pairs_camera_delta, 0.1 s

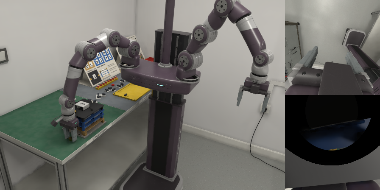R -395 233 1333, -4 90 43, 89 23 -40, 42. L 489 48 1093, -4 90 43, -88 -24 42, 94. Base. Camera 817, 4 -90 -43

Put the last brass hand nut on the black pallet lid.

R: position x=+0 y=+3 z=+2 | base forward=+0 left=+0 turn_left=+0.0
